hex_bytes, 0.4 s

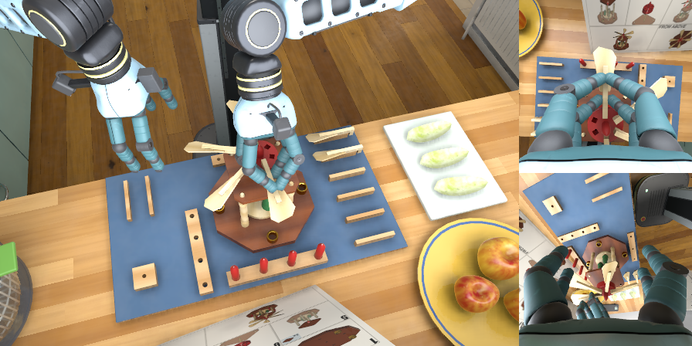R -165 495 366, 18 98 -1, 7 0 100, 99, tips 19 -58 131, 19 58 131, -19 58 131, -19 -58 131. L 16 524 302, 12 87 -48, -95 -3 -30, 0, tips 19 6 130, 19 -6 130, -19 -10 131, -19 9 131. Base. Camera 738, 0 86 51, 100 0 0

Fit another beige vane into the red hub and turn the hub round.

8008008008008008001D68008008008008008008008008008008008007FD806808800800800FEC800800800800800800800800800800800800800800800
